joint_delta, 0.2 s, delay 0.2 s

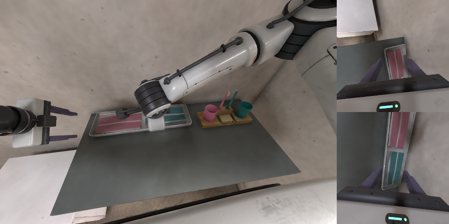R joints 109 13 -110 116 68 -76 20, 461 -19 168, 53 -2 -85, 85 -4 53, 80. L joints 105 79 -110 129 -116 64 -36, 474 321 168, 53 -3 -85, 85 -3 53, 79. Torso joints 378. Base. Head -11 49. Camera 147 -14 545, 65 -12 -75, -18 -98 0

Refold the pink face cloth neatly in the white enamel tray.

R561602520598551483472501 L543552542528570557446501 B500500500
